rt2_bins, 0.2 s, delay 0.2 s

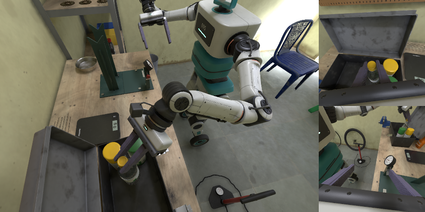R 384 -44 238, -12 74 -67, 99 9 -7, 128. L 633 571 232, 67 27 -69, 38 -93 0, 30. Camera 554 710 673, -14 -58 -80, -97 22 1

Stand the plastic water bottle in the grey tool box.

0 128 128 128 128 128 128 0 128 128 123 128 128 128 219
